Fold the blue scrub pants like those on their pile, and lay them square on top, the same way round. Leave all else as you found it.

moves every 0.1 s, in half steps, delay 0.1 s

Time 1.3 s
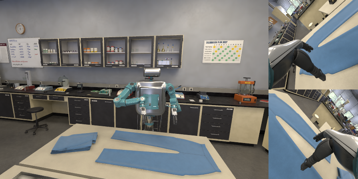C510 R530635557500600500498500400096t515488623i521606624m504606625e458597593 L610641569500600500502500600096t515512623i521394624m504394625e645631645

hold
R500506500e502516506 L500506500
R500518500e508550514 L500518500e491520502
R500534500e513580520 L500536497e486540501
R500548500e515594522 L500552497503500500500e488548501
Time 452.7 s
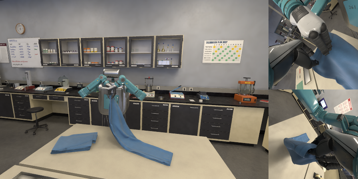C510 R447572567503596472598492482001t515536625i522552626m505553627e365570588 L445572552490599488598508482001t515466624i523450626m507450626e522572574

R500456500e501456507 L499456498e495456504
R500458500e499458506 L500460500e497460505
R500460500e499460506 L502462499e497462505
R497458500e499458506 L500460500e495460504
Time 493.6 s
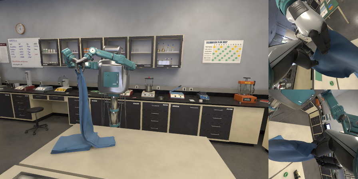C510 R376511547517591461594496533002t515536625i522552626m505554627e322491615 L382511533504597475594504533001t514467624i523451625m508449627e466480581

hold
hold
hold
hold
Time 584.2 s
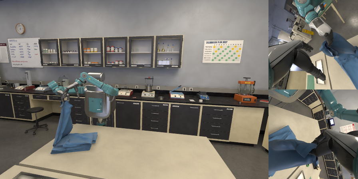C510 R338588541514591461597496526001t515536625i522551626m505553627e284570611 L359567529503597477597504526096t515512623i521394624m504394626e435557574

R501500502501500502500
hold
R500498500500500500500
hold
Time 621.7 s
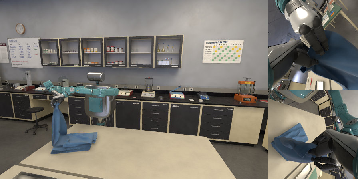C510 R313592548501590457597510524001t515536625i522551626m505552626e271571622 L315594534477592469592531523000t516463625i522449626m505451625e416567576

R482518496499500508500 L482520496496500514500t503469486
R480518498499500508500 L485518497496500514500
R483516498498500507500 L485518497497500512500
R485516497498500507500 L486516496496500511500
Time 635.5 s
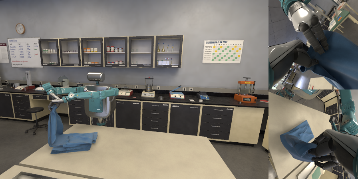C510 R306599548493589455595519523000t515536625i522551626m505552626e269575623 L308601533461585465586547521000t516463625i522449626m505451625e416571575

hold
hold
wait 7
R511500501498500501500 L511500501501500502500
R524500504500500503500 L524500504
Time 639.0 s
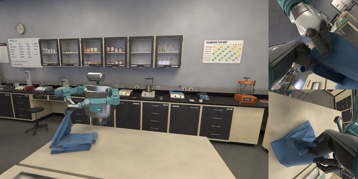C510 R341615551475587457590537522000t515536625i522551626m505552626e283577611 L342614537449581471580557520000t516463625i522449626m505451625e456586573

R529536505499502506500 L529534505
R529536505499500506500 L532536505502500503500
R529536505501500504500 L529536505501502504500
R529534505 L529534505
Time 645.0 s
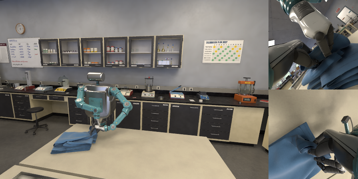C510 R394668558444568453570570517000t515536625i522551626m505552626e344605607 L396668544430566475565575516000t516463625i522449626m505451625e486609594

R500500500498498501500
hold
R500500500500500500500
Rt504532486i497481491m500489495
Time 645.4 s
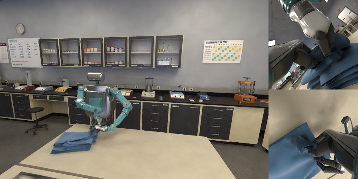C510 R394668558444567452569570517000t515536625i522551626m505552626e344605607 L396668544429566475564575516000t516463625i522449626m505451625e486609594

Rt502521491i498491495m499497497
R500500500500500497500t501500498i499508500m499511500
Rt500487499i499516500m500519499
R500498503500500497500t501484500i500519500m500518500
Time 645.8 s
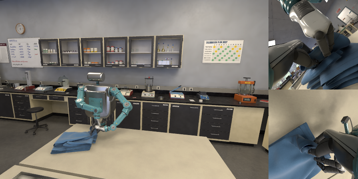C510 R394668558444568452570570517002t514537625i521554626m504554626e344605607 L396668544429566475564575516000t516463625i522449626m505451625e486609594

R500498503502500496500t501484500i500517499
R501498502502500496500t500494500i500507499m500504500
R501498502502500496500t500499500i500501500
R501498504501500494500
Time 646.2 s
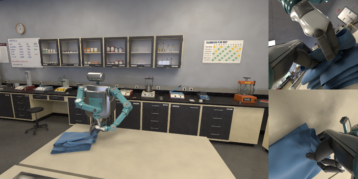C510 R394668559446570453572568518037t515521624i521573625m504572625e342605607 L396668544429566475564575516000t516463625i522449626m505451625e486609594

R501498504502500493500t500501500
R502498506504502492500t500501500i500499500
R503498510504502492500
R504498515504502492500
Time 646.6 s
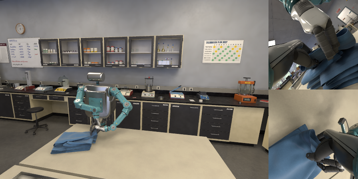C510 R394667560449573455575563518035t515522624i521571626m504572625e339606606 L396668544429566475564575516000t516463625i522449626m505451625e486609594

R505498516504502489500
R506496518504500489500
R506498518505500491500
R508498519505502491500
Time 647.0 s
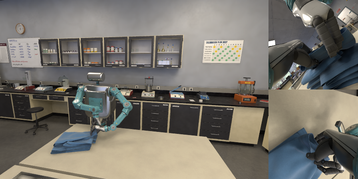C510 R396667564455578457580557520034t515523624i521571625m504572625e335608606 L396668544429566475564575516000t516463625i522449626m505451625e486609594

R509500518505502491500
R509500518503502490500
R511500517503500490500
R514500517503500490500
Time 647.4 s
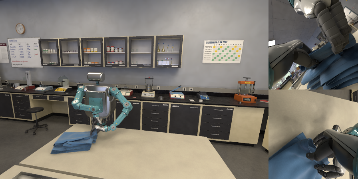C510 R398667568460582460584551520034t515523624i521571625m504572625e333610607 L396668544429566475564575516000t516463625i522449626m505451625e486609594

R515500516503500490500
R515502516503500490500
R517502515503500490500
R517502515503500490500
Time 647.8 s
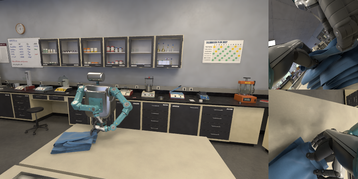C510 R401667571466586461587544521034t515523624i521571625m504572625e332612608 L396668544429566475564575516000t516463625i522449626m505451625e486609594

R518502514504500492500
R518502514502500493500
R517502512501500494500
R513502510501500494500
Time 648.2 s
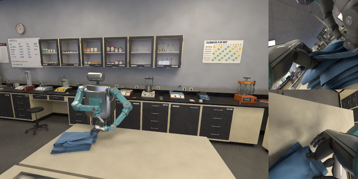C510 R405668574470588463589539522034t515523624i521571625m504572625e332613608 L396668544429566475564575516000t516463625i522449626m505451625e486609594

R507502505
hold
R500500500
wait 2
R500496503 Lt503474488i498517492m500506496
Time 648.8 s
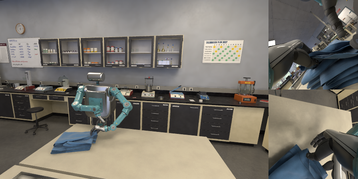C510 R407668575472589463590537522034t515523624i521571625m504572625e332614609 L396668544429566475564575516000t516463625i522449626m505451625e486609594

R499490506502502499500 Lt501491495i499501498m499494499
R499484508500504497500 L503498500t500509499i500486500m499486500
R499480508500506497500e489486493 Lt500515500i501482500m500482501
R497478510500506497500e489480489 Lt500518501i501482500m500484501
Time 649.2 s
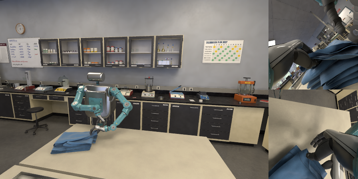C510 R406666576473589464591536520034t515523624i521571625m504572625e331614609 L397668544429566474564575516007t515465623i521443625m504442624e486609594

R496478511503506498500e486480488 Lt500512501m500489501
R494478512503506498500e485486491 L500500500t500504500i500496499m500495500
R493476511500508497500 L502498499t500499500
R491476512502508496500 L503498500500500497500i500501500
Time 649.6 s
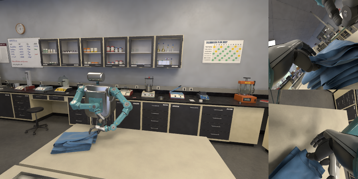C510 R406661579473590466593534516034t515523624i521571625m504572625e329610607 L397668544429566475564575516035t515479624i521429625m504429625e486609594

R489476511502508496500e482488494
R487474510502508496500e479474489 L503500500
R486474508502508496500e479474489 L506500498502500499500
R485474507502510496500 L510500497
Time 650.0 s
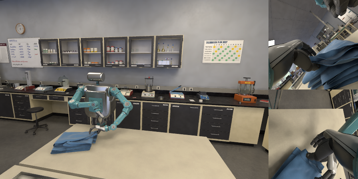C510 R403655581474591469595530510034t515523624i521571625m504572625e323606605 L398668544430567475565574516033t515477624i521429625m504429625e487608594

R483474508503514495500 L513502497500500497500
R478474505503518495500e477510506 L516502498500500497500
R471472505503520495500 L519502498500500497500
R462472504503522495500 L522502498502500496500
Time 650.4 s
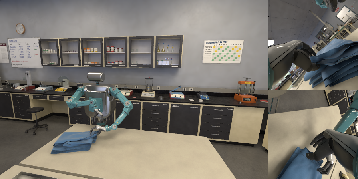C510 R398649583474593474596526499034t515523624i521571625m504572625e318607605 L401668544431568475567573517033t515477624i521429625m504429625e488606594

R455472505504524492500 L523502497501500494500
R448472505504524492500 L526500497501500494500
R444472506505524493500 L529498498502500493500
R439470507503524495500 L532498498502502493500
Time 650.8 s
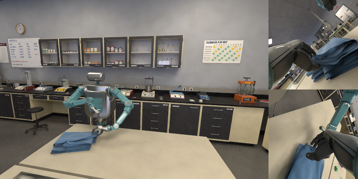C510 R388643584476595481596521483034t515523624i521571625m504572625e307607607 L407668543434572476570570517033t515477624i521429625m504429625e490604595

R434472506502524493500 L536498497502502493500
R431474506504524492500 L538500496504500492500
R428476506505524493500 L538498496504500492500
R428480506505524493500 L536500497502502493500
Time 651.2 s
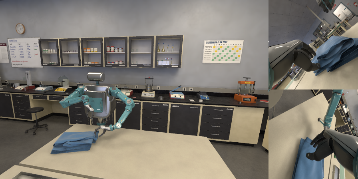C510 R375638586478597486594516469034t515523624i521571625m504572625e297607611 L413668543438575478573566518033t515477624i521429625m504429625e492601596

R428482506505526493500 L533498497502502493500
R431486506505526493500 L529492498505500491500
R432488505502524493500 L528484496506500485500
R436492502502524493500 L525472496507502479500
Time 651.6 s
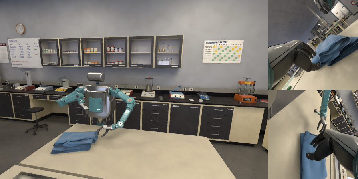C510 R359634587482598493586512451034t515523624i521571625m504572625e280607620 L421667542444580481578559520033t515477624i521429625m504429625e496595597

R437494501499524493500 L522460495507502479500
R439494500499524493500 L519452495508502481500
R439496500499524493500 L518450496508502481500
R438496496497524492500 L515452496508500481500
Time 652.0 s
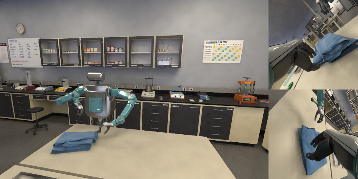C510 R346633588487599496577507436034t515523624i521571625m504572625e270606631 L426658541456589486586546521033t515477624i521429625m504429625e499585599

R438496493497524492500 L512456496506500482500
R440496491498524494500 L510460497506502482500e504466502
R440498491499524493500e464484548 L510462497506502482500e504472505
R441498490499522493500 L509464495506500485500e502476503
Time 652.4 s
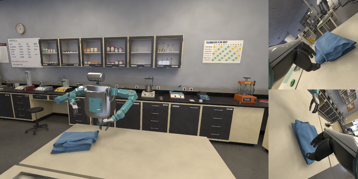C510 R333633586492600496565502424034t515523624i521571625m504572625e261605641 L429649541468594490592533522033t515477624i521429625m504429625e501577600

R443496489497520492500 L508460497506500485500e502474506
R444498488498520494500 L507466499506500485500e500478500
R445498485498520494500 L506464495504500486500e499480506
R449500487498520494500 L505468496504500486500e498486501
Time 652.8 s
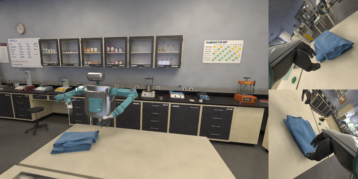C510 R322632584496600495553498415034t515523624i521571625m504572625e256601651 L431642540478597493594523523033t515477624i521429625m504429625e501572601

R449498487498520494500 L505466496504500486500e497486500
R450500488498518494500 L503470500506502488500e498488497
R454500488499516496500 L502470499504502489500e496486498
R457500488499516496500 L502472496504500489500e496484498
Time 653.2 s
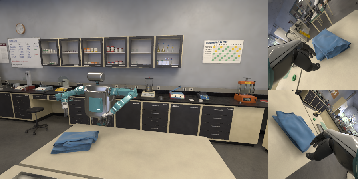C510 R311632581500600494541495409034t515523624i521571625m504572625e253599658 L432635540487599496596514523033t515477624i521429625m504429625e500570600

R460500488499514496500 L500474497504500489500e496486498
R461500490498514497500 L500476497503500490500e496494495
R465500492498512497500 L500478500503500490500
R477500493499508498500 L502484499
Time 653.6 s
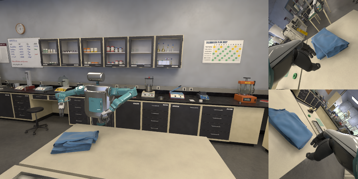C510 R304632579502600493532493406034t515523624i521571625m504572625e252597662 L432630539493600498597507524033t515477624i521429625m504429625e500568600

R489500496
R496500498500502500500
R500500500
R501500502
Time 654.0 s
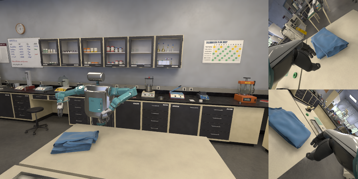C510 R302632578502600493529492405034t515523624i521571625m504572625e252596663 L433629539495600499597505524033t515477624i521429625m504429625e499567599

hold
hold
L498502501
hold
hold
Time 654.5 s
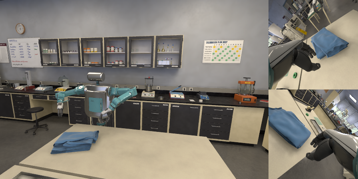C510 R302632578502600493529492405034t515523624i521571625m504572625e252596663 L432629539495600499597505524033t515477624i521429625m504429625e499567599

R500502500t500499500i500501500
R501510502495500497500t500494500i500506500m500506500
R504520505489498496500t500493500i500507500m500507500
R505526509486498496500
R507530509483498495500
